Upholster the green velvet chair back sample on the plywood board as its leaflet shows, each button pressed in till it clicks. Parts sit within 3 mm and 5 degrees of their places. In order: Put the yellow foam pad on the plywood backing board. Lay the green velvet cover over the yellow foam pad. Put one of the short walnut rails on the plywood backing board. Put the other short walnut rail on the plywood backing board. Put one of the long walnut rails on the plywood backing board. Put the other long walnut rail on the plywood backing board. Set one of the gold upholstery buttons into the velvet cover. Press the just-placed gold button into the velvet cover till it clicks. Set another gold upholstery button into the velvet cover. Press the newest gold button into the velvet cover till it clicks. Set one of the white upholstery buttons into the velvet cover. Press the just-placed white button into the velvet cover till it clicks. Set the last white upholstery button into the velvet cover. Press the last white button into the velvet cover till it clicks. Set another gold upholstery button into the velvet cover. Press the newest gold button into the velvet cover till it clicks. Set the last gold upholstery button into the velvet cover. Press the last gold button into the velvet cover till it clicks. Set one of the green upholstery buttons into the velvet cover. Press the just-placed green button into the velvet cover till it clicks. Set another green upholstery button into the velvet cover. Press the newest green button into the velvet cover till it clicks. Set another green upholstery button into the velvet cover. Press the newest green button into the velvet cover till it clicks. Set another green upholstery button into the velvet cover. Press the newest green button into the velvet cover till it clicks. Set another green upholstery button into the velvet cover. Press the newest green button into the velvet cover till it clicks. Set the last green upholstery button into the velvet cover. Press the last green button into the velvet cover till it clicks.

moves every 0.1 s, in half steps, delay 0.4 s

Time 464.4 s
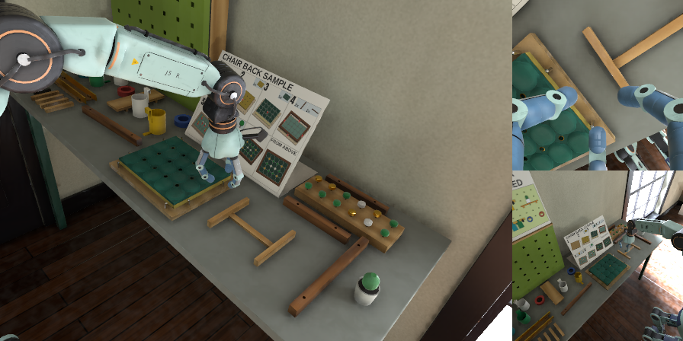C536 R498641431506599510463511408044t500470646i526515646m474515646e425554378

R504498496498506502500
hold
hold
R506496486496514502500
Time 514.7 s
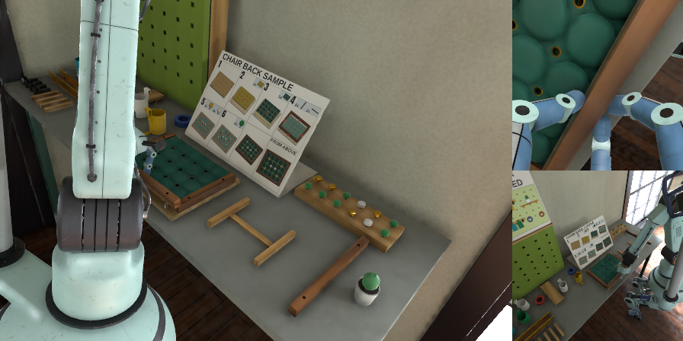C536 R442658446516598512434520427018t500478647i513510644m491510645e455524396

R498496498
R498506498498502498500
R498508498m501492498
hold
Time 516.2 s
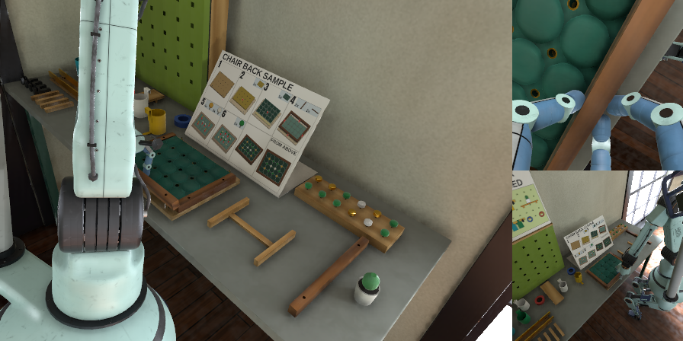C536 R442658445520598509432521429018t500478647i513510644m492510645e454524398

R498506500m499491499
R500506500
hold
hold
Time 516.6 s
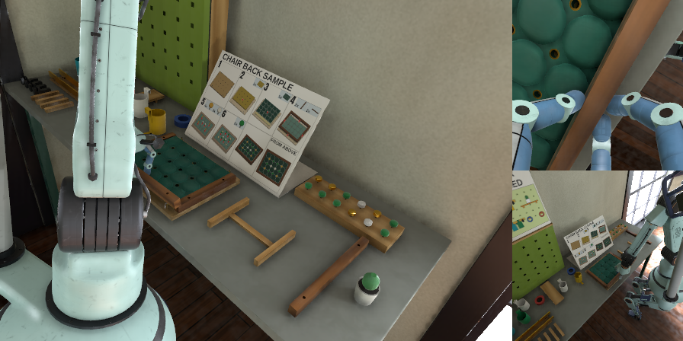C536 R442658446519598508431519430018t500478647i513509644m492510645e454524398

R498498496498504498500
R498494494496506498500
R498500496496506498500
R498506498
R498506498
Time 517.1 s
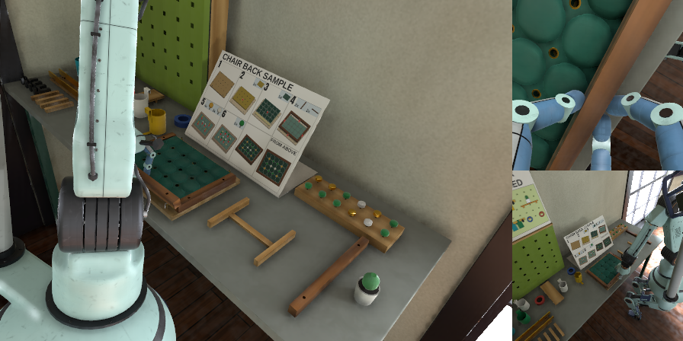C536 R442658446520598509432520430017t500478647i513509644m492509645e454525398

hold
R500500500
hold
hold
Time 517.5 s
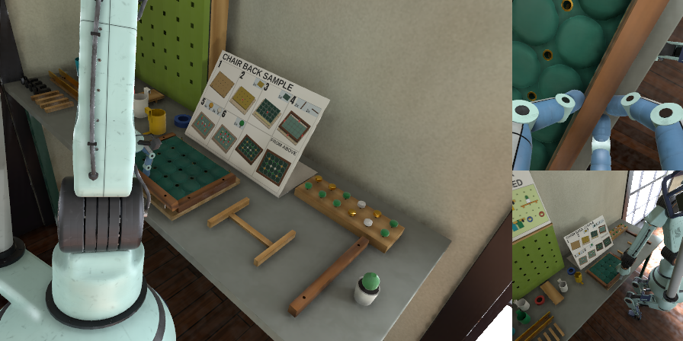C536 R441658445522597506430519432018t500478647i513509644m492509645e453525399

R502500504
R502502508
R504502510500498500500
R504500510
Rt500509496i500497499m498490498
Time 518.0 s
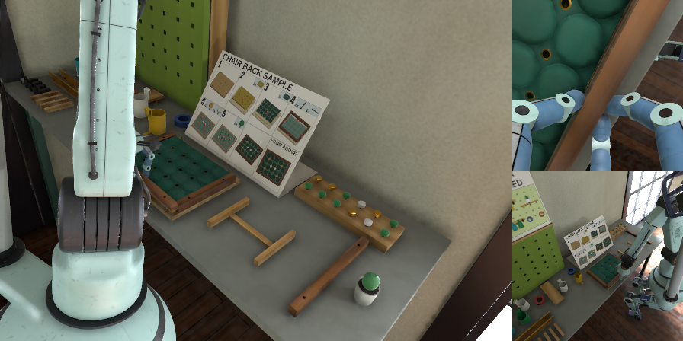C536 R441658445521598506430519432018t500478647i513509644m492509645e453525400

R502502506502500498500
R500506504
R498508502
hold
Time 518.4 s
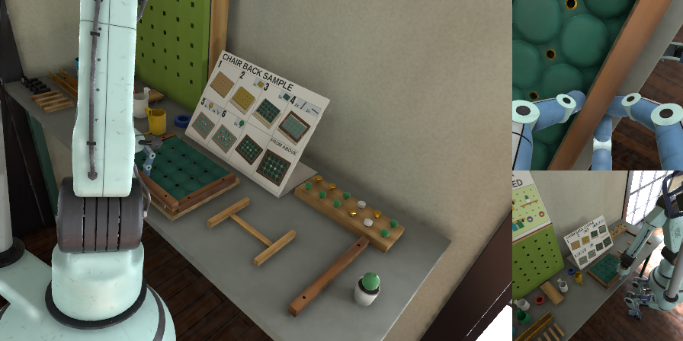C536 R442658446521598506430519431018t500479647i513510644m493511645e453525400

hold
hold
R502498504496504500500
R500492502492506502500
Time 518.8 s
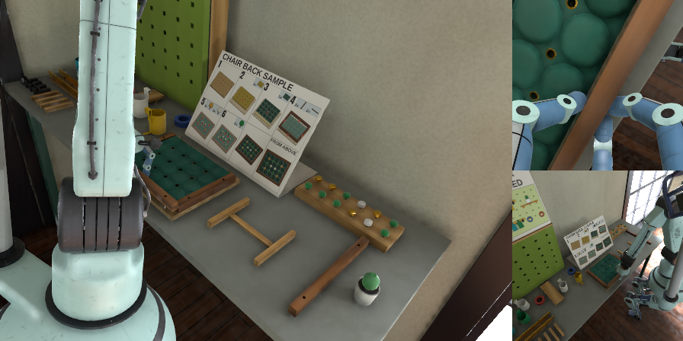C536 R441659446522597506431520431017t500480646i513511644m493511644e452526401

R498498500
R498506498496500500500
R498508498498500500500
hold
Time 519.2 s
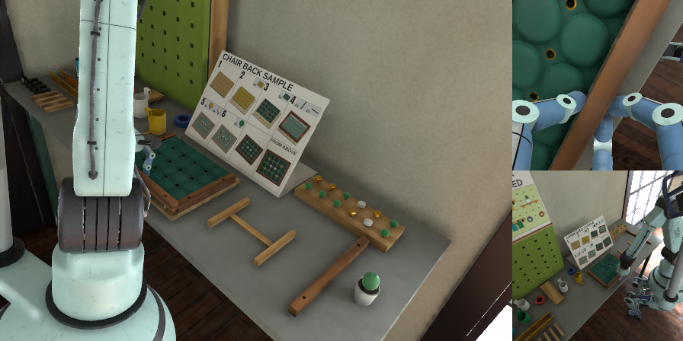C536 R441658446522598503429518432018t500479646i513510644m493511644e453526401

hold
hold
R502498502496500500500
R506498502494500498500
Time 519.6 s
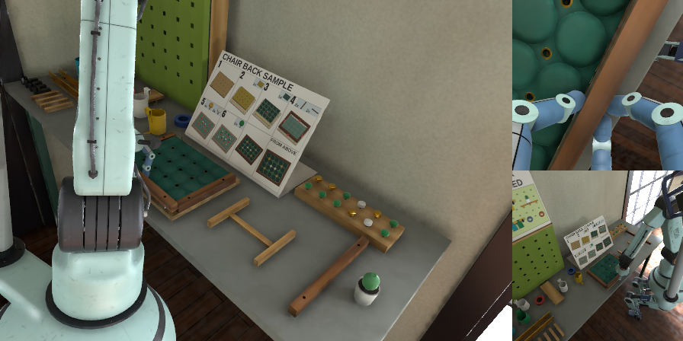C536 R441659446521598502429517432018t500478647i513509644m492510644e452526402

R508500504492502498500
R508500504492500500500
R506500504496500500500
R506502502
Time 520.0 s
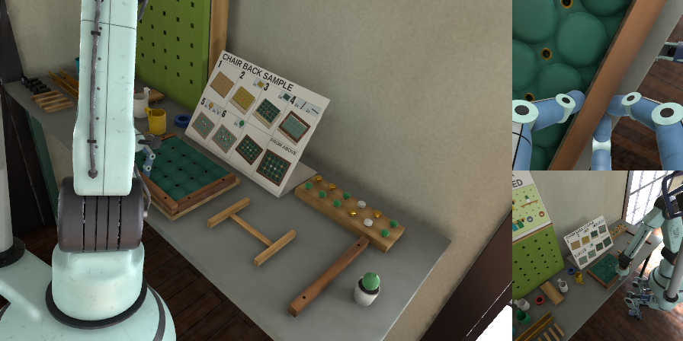C536 R441659446522598500429516431018t500478647i513510644m492510644e452526403

R502506500
R500508498
hold
R502506498
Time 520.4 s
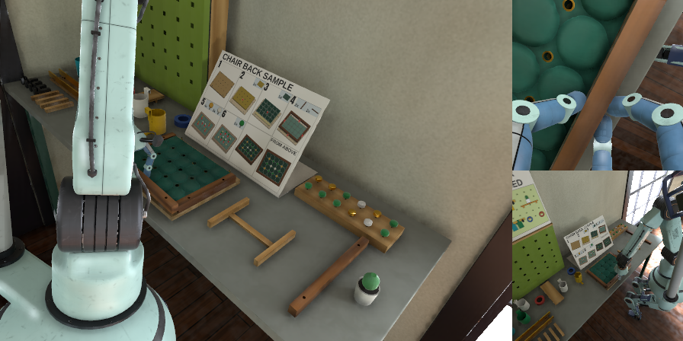C536 R442659446522598496429513431018t500480646i513511644m491511644e452527404

hold
hold
Rt500503499i500498500m500496500
Rt500500501i499500500m501500500
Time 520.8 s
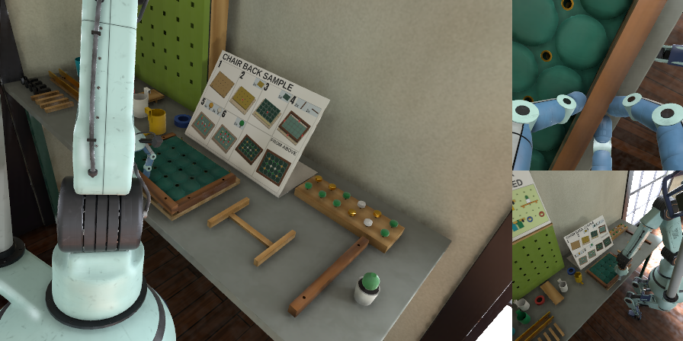C536 R442659446522597497429514431018t500480646i513511644m491511645e452527404

Rt500498500i502501500m498501500
Rt500495500i504501500m496501500
Rt500494500i505501500m495501500
hold
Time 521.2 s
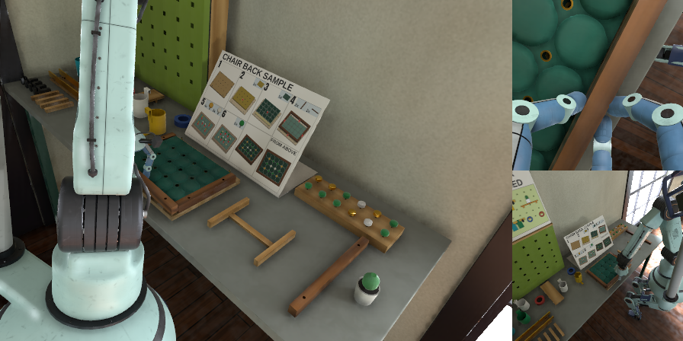C536 R442659446522597497429514431019t500480646i513511644m491512645e452527404

Rt500495502i501500500
Rt500494502
R502496500
R502486498t500493503
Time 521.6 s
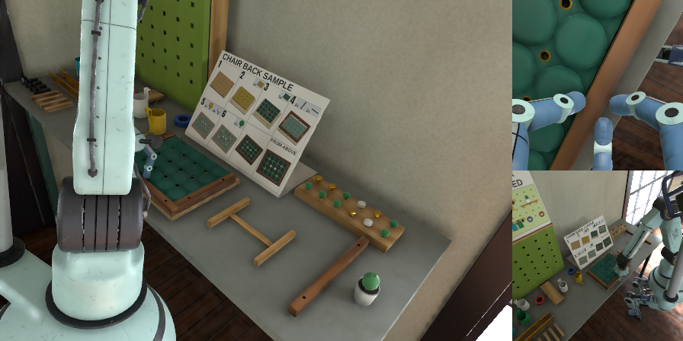C536 R442660446522597497429514431025t500478644i517513644m487514645e452527404

R502480498t500495502m498500500
R502476498t500500501i502500501m495501501
R500480500t500502500i504500502m493500501
R500490500i505500502m493500501
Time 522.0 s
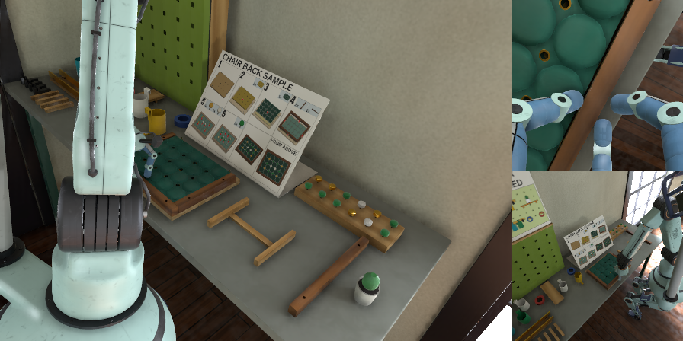C536 R442658446522597497429514431029t500473646i517513644m486514645e452527403

Rm495499501
Ri503501501
hold
R502484500500502500500t500496500i505502500m496502500
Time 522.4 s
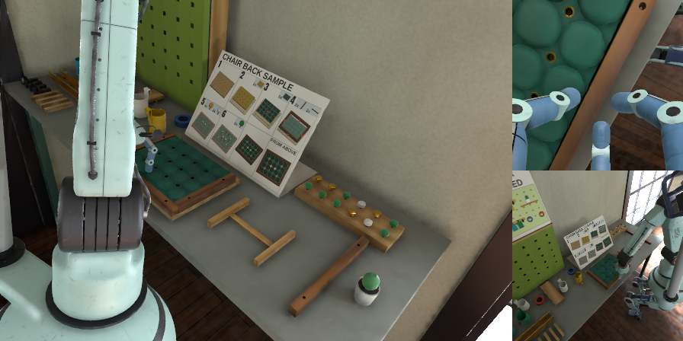C536 R442654445522597496429514431032t500473647i519513646m482514646e453525400

R504454500500504500500i504502500m496502500
R512444498500512500500
R526456496502526500500
R536478495502534500500
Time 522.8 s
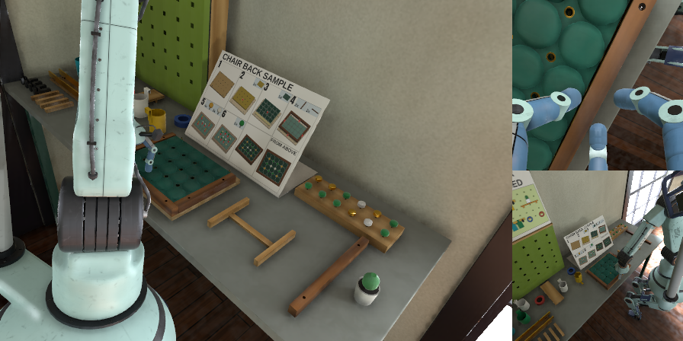C536 R442653445522597496429514431037t500473647i523513647m478514647e454525399

R538492493502538500500
R536498491500538500500
R536500491500538500500
R538502491502538500500
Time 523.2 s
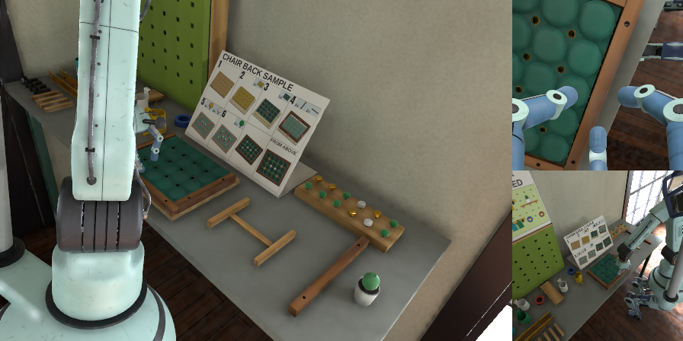C536 R447644445521598494418514445044t500470647i526515647m474515647e457522391

R540502491502538500500
R538500491502536500500
R538498491502536498500
R540500491502538498500
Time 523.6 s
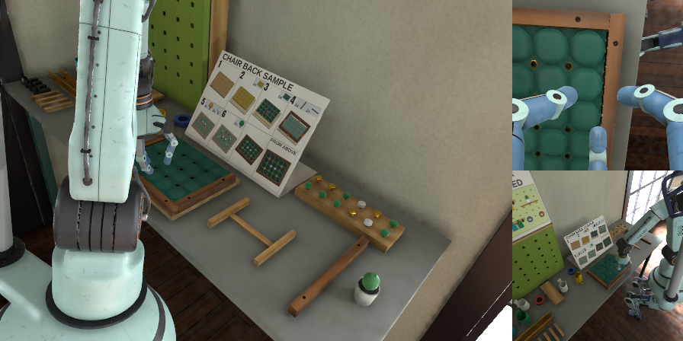C536 R455644442518598489405514471044t500470647i526515647m474515647e459521389

R540502493502538500500
R540502495502538500500
R540500493502536500500
R540498491502536500500
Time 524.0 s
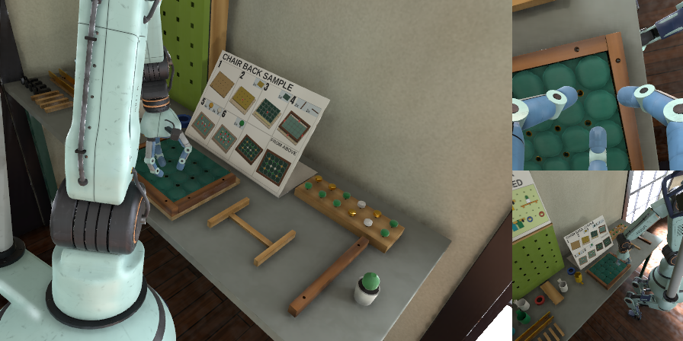C536 R464644440514598486401514499044t500470647i526515647m474515647e461521387

R538498493502538500500
R536500493502536500500
R538500491502536498500
R538500489502538498500
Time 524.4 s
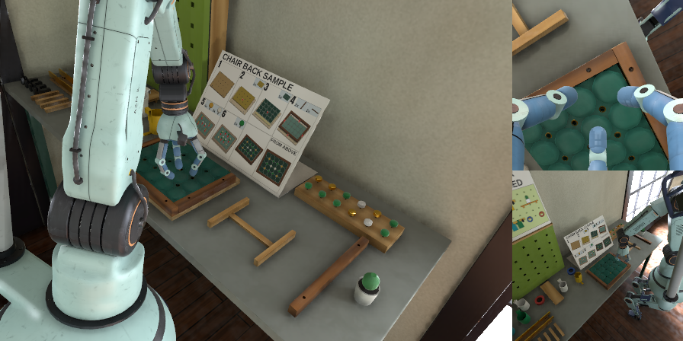C536 R473644438509598484405513527044t500470647i526515647m474515647e462521386

R538498489502538500500
R538498489502536500500
R538500489502536498500
R536502489502538498500
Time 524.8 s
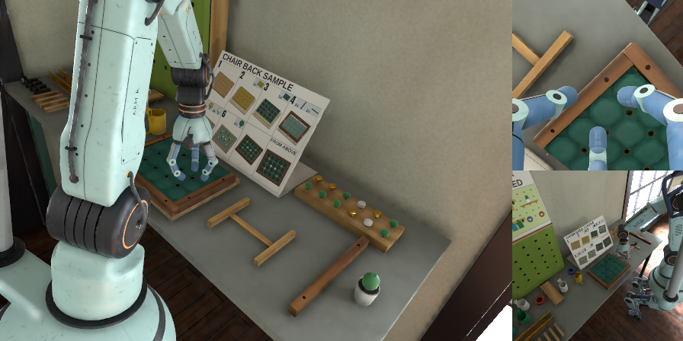C536 R481644436505599484416513553044t500470647i526515647m474515647e464521386

R536500491502538500500
R538500489502538500500
R538502487502536498500
R536502485500536498500
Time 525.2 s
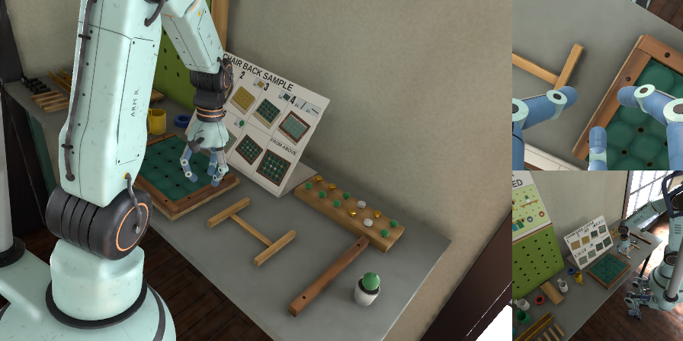C536 R488644434501599485432512572044t500470647i526515647m474515647e464521386

R536500485500536498500
R538498485502538498500
R536498485502538498500
R534500485500538498500
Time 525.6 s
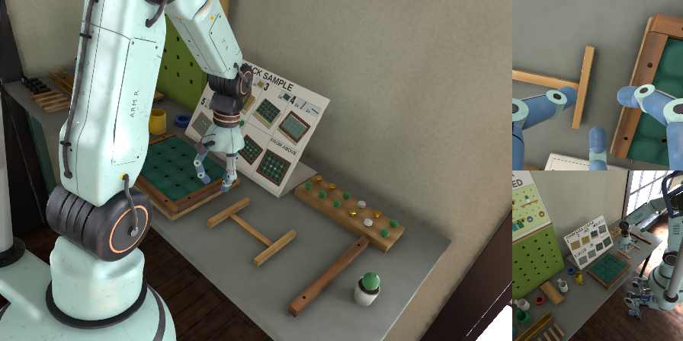C536 R497644431496599487458511590044t500470647i526515647m474515647e466521386

R534502485500536498500
R534502485502536498500
R532500483502538498500
R532498483500538498500
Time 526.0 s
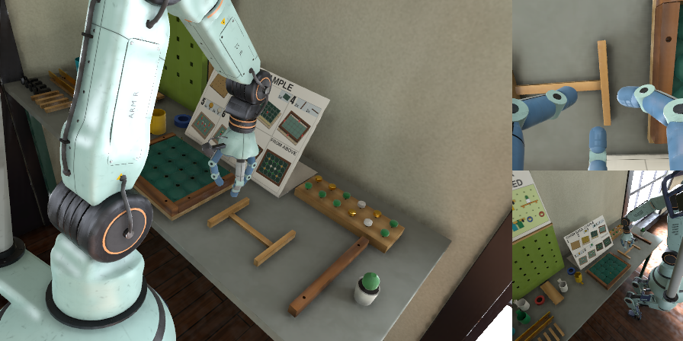C536 R505644428494599489485510598044t500470647i526515647m474515647e468522386

R534498483500536498500
R536500483500536498500
R534500481500538498500
R532500481500538498500
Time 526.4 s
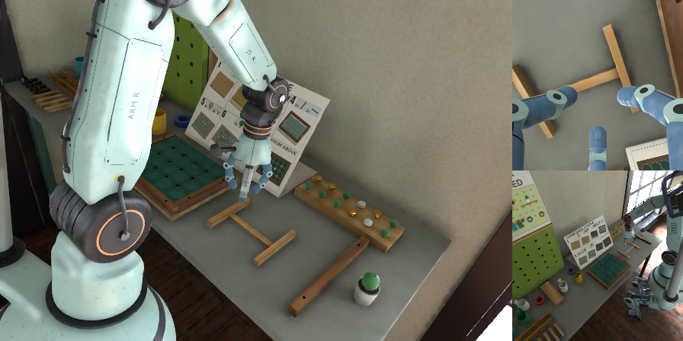C536 R512644424492599492514509599044t500470647i526515647m474515647e470522386

R534500479500538498500
R526500484500528498500
R512500492
hold
